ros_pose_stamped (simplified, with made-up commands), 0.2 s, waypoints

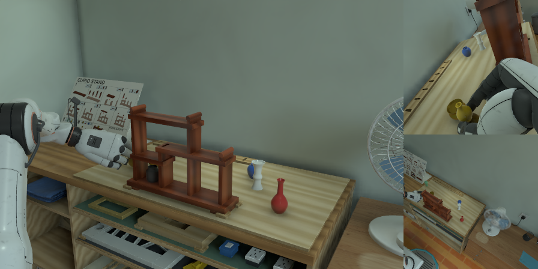R 714 317 74, 84 0 -54, 0 -100 0, 8, tips 21 46 176, 22 85 178, 10 64 89, -14 60 80, -31 59 72. Base. Camera -153 -505 475, 82 51 -28, 53 -85 0
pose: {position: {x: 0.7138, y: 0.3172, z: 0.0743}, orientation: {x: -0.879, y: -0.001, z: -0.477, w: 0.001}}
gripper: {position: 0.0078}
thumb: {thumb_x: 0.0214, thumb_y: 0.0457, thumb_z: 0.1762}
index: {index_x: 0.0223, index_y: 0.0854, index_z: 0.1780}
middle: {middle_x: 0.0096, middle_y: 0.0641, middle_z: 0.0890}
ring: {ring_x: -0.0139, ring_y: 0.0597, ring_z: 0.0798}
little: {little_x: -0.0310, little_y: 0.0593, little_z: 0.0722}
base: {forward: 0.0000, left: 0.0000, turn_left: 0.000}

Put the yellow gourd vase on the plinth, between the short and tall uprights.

pose: {position: {x: 0.6470, y: 0.3109, z: 0.0943}, orientation: {x: -0.880, y: 0.000, z: -0.476, w: -0.001}}
gripper: {position: 0.0000}
thumb: {thumb_x: 0.0235, thumb_y: 0.0570, thumb_z: 0.1732}
index: {index_x: 0.0242, index_y: 0.0737, index_z: 0.1742}
middle: {middle_x: 0.0095, middle_y: 0.0643, middle_z: 0.0887}
ring: {ring_x: -0.0149, ring_y: 0.0614, ring_z: 0.0790}
little: {little_x: -0.0302, little_y: 0.0590, little_z: 0.0719}
base: {forward: 0.0007, left: 0.0005, turn_left: 0.000}
